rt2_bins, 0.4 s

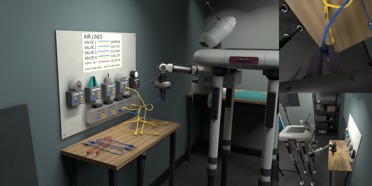R 583 -161 1079, -1 -5 -100, 95 -31 0, 14. Base. Camera -270 1587 1491, 50 -84 -19, -86 -51 0

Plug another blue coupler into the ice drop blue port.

0 132 133 188 111 133 218 255 128 128 128
